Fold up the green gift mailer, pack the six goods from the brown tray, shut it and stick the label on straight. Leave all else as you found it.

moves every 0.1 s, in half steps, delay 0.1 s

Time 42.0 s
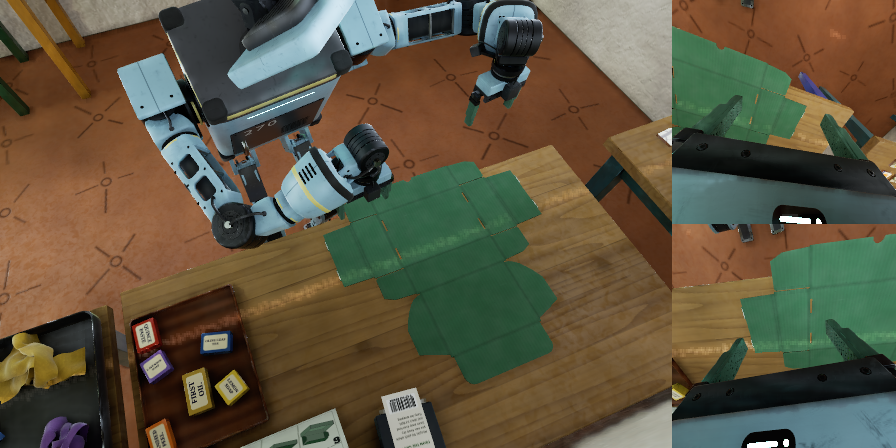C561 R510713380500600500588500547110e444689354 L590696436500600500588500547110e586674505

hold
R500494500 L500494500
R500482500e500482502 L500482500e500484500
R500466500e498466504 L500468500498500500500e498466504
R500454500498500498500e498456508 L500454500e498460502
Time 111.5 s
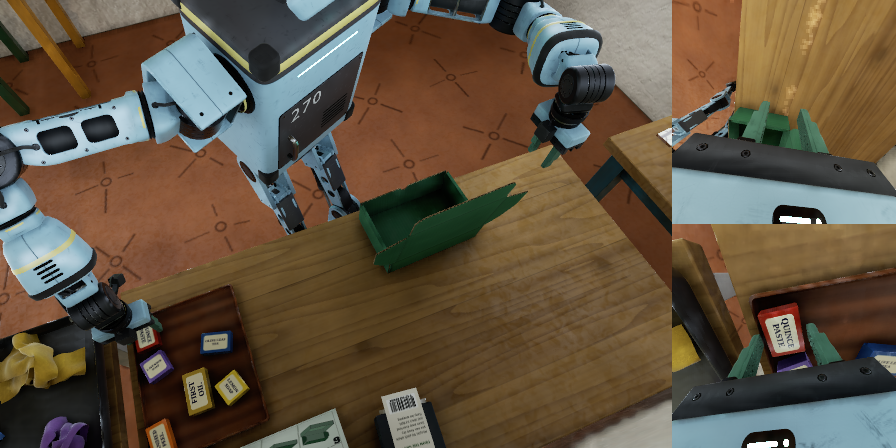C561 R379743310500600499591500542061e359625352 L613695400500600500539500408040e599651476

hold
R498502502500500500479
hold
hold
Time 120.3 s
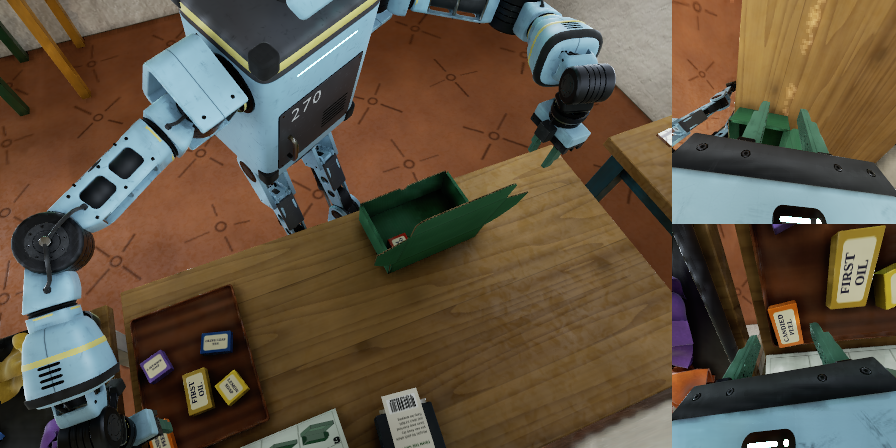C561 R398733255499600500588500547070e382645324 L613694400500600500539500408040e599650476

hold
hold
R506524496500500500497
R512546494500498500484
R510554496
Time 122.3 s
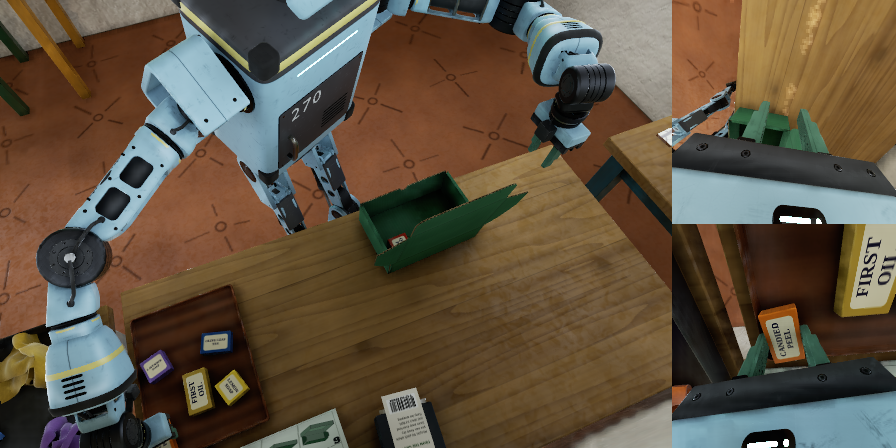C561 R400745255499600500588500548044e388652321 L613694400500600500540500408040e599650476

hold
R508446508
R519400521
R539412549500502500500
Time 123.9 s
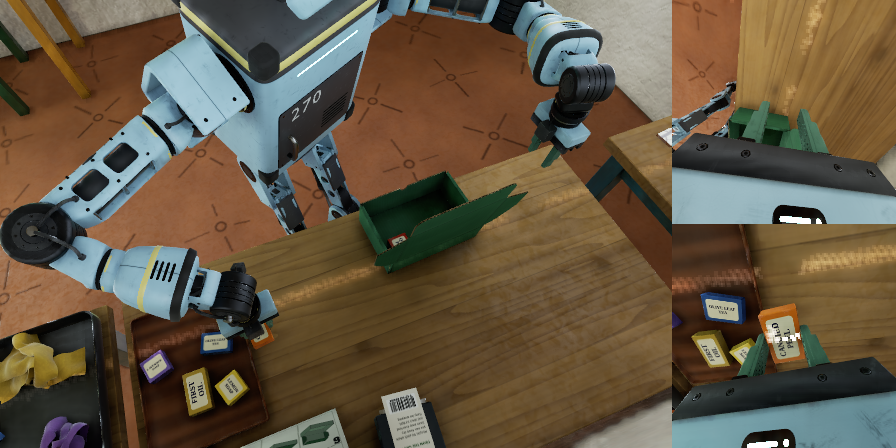C561 R453724311500600500590500544044e381643324 L613694400500600500539500408040e599650476

R589490591e579548460
R589490591500502500500
R589494595
R591494597502502500500
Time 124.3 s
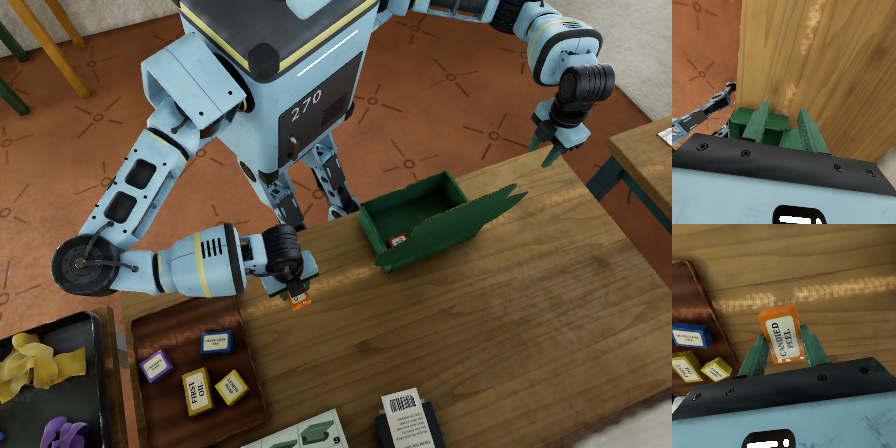C561 R473722332500600499590500543044e398655316 L613694400500600500539500408040e599650476

R591492595e632556486
R597492589500502498500e642548496
R606496579500502498500e646544510
R614500563e643536522
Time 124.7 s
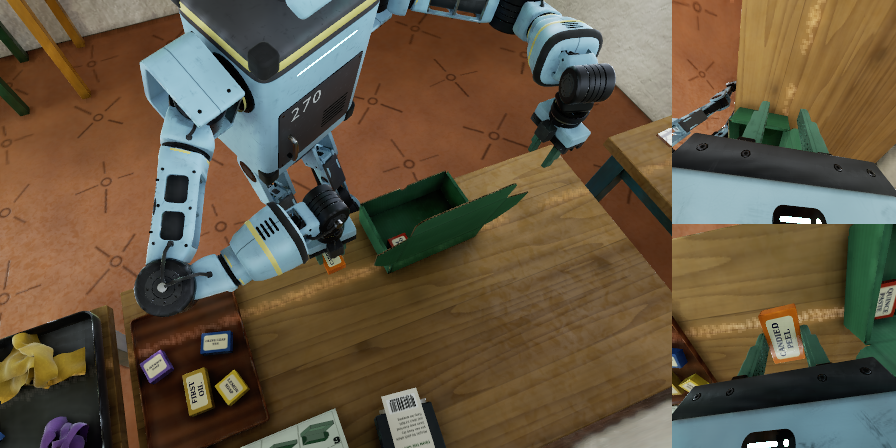C561 R493721353500600500591500542044e427668312 L613694400500600500539500408040e599650476

R623496548e635520532
R625498544500502498500e627512540
R625500544500502498500e619504549
R625502542
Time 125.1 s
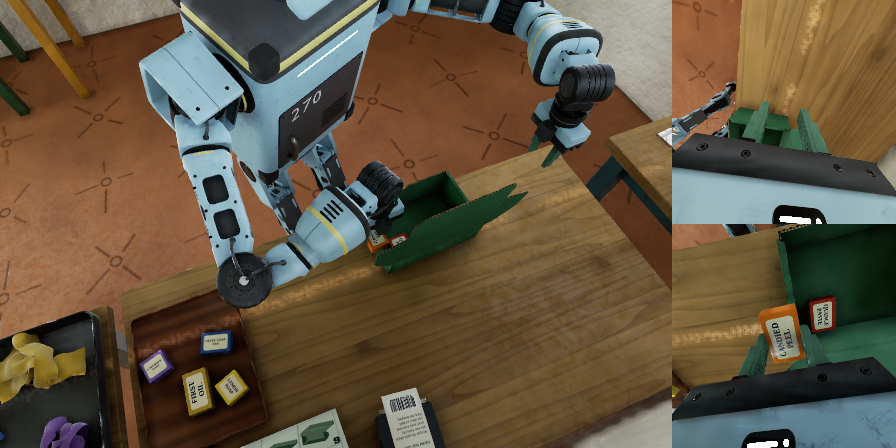C561 R519720365500600500591500541044e458673319 L613694400500600500539500408040e599650476

R627500542
R623500540500502498500
R623502540
R617518537
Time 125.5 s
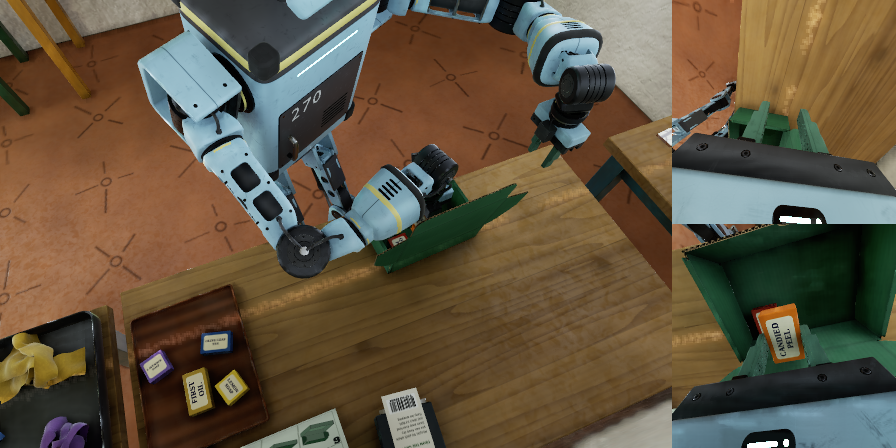C561 R547721374499600500592501540044e482672333 L613695400500600500539500408040e599650476

R605542531
R569580518e542512569
R526612505e511534546
R504596496e497536524
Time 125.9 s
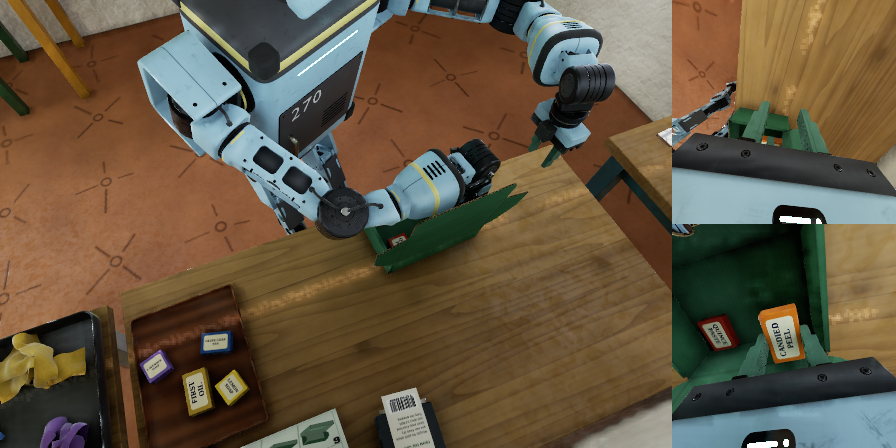C561 R568730382499600500592501540044e497672352 L613694400500600500540500408040e599650476

R498556496
R500526498
R498514498
R498506498
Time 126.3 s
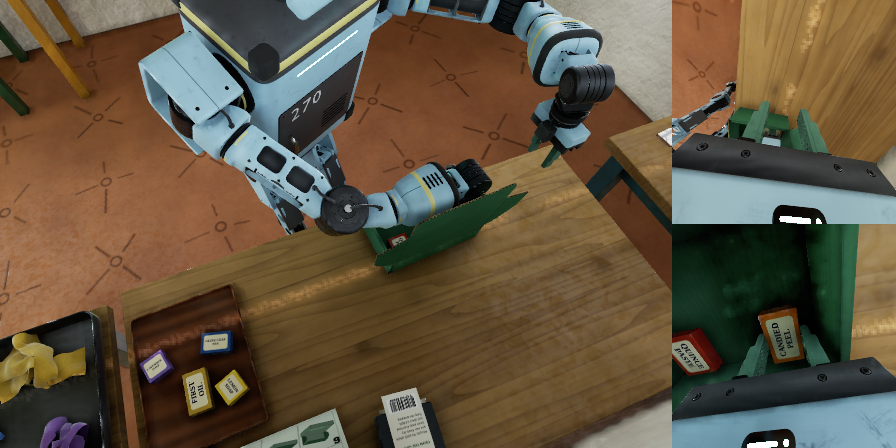C561 R569744381500600500592500540044e497677356 L613694400500600500539500408040e599650476

hold
hold
hold
R500500500500502500514
R500500500500502500511
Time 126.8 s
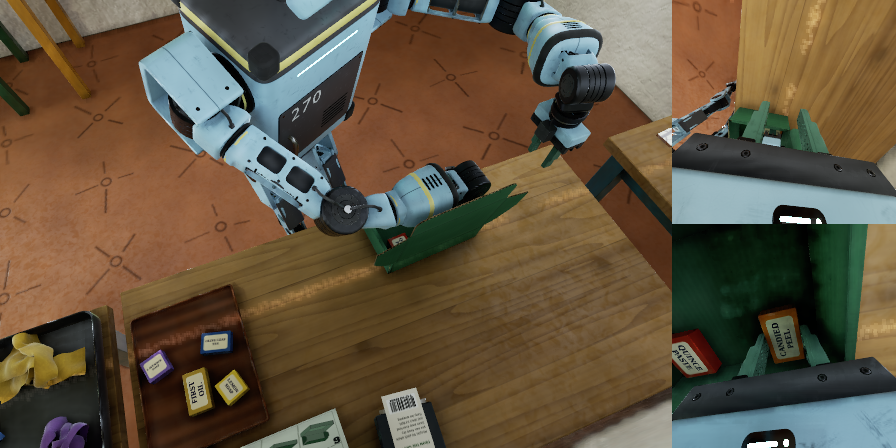C561 R569745381501600500592500540044e497677355 L613694400500600500540500408040e599650476

hold
hold
R500480500
R502428500
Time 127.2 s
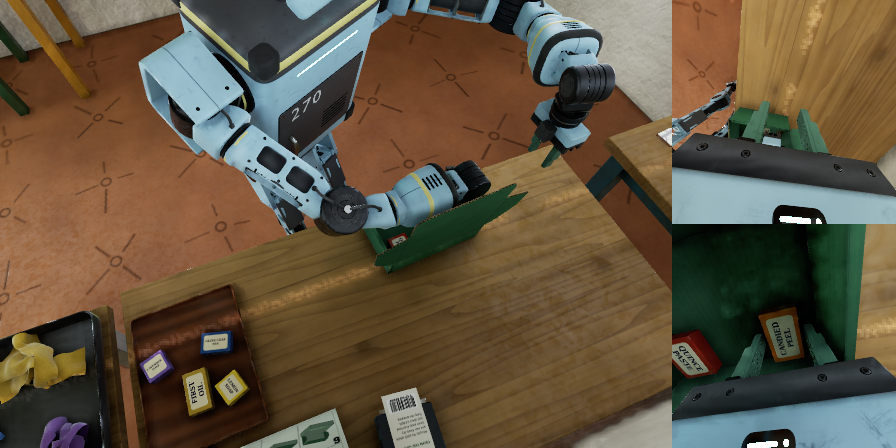C561 R569745381501600500592500539055e497677355 L613694400500600500540500408040e599650476

R492388496
R468386489500498502500e486458444
R437414480500496502503e466472431
R405454469
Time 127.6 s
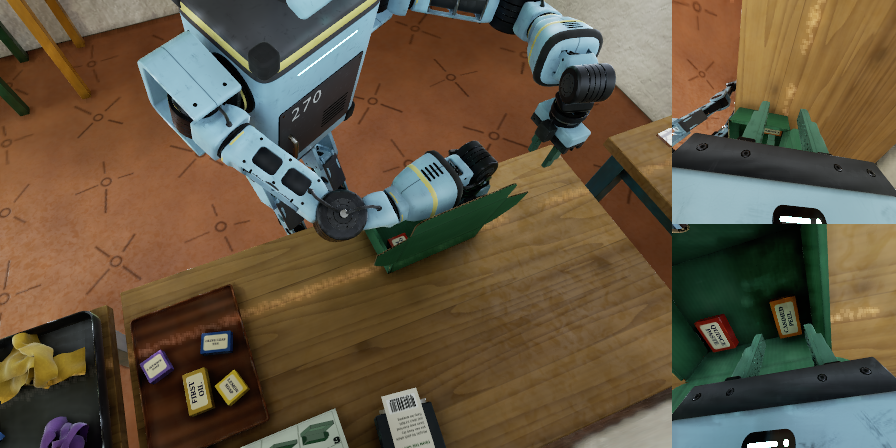C561 R566725380501600500592499540055e495670347 L613694400500600500540500408040e599650476

R383486461500496502500
R373500458500494502500
R371502458500496502503
R373504458500496502500e392504435
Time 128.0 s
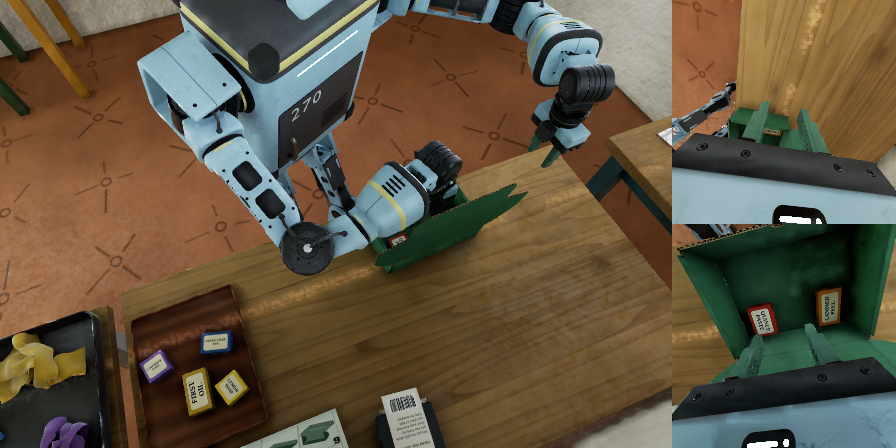C561 R542719373501600499590499543058e478672330 L613695400500600500539500408040e599650476

R373504458500496502500e386496441
R373502458500496502500
R375502456502494502504
R377504454
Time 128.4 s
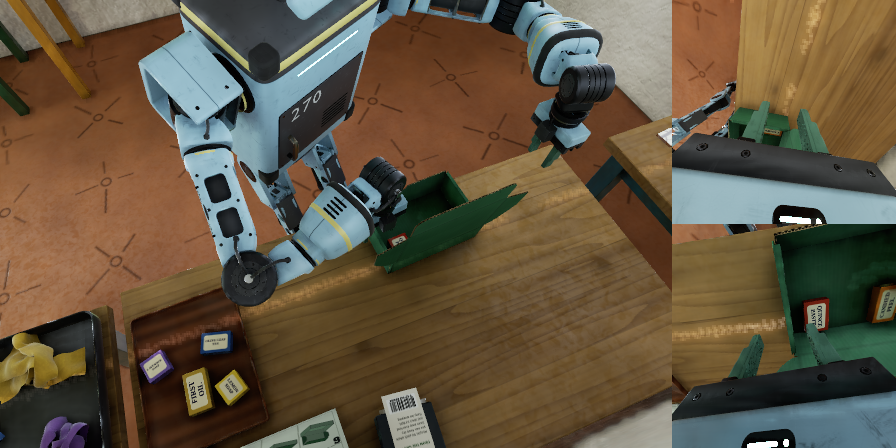C561 R515719363501600499589499546061e453672317 L613695400500600500539500408040e599650476

R382506445500496502500
R394508427500494502500
R403508411500494502503e360442498
R409506403500496502500
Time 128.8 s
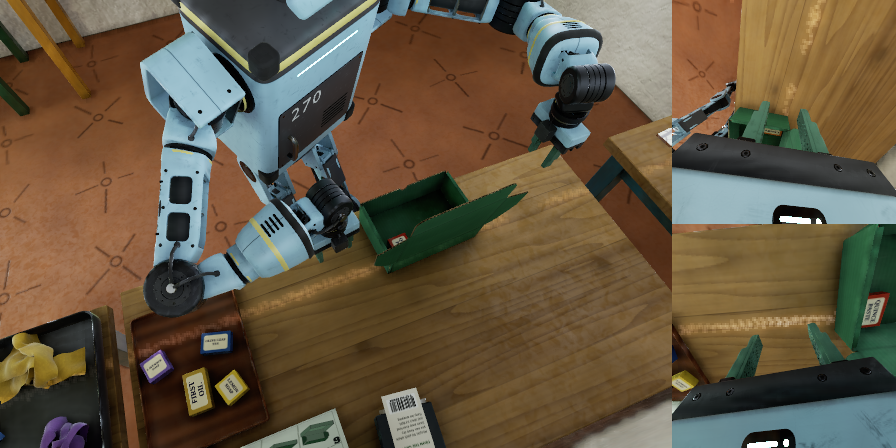C561 R490720351501600500587499549065e422666312 L613694400500600500539500408040e599650476

R409506403500496502500
R407506409500496502500
R402506419500496500504
R392506433498496500500
